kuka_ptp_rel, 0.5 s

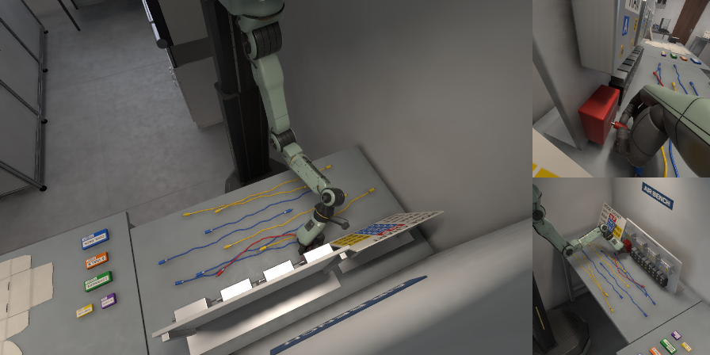R joints 0 18 83 -38 -83 105, 686 -131 905, 44 -2 -90, -13 -99 -4, 0, tips 21 43 128, 24 68 131, 8 54 75, -14 52 67. Torso joints 739. Base. Camera 797 -404 1968, -42 24 -87, 51 86 -1

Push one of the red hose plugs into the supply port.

PTP_REL {A1 -0.34, A2 0.27, A3 0.30, A4 -0.06, A5 -0.66, A6 -0.10}
SET_thumb({thumb_x 0.9, thumb_y 6.5, thumb_z -4.2})
SET_index({index_x 1.3, index_y -5.6, index_z -5.7})
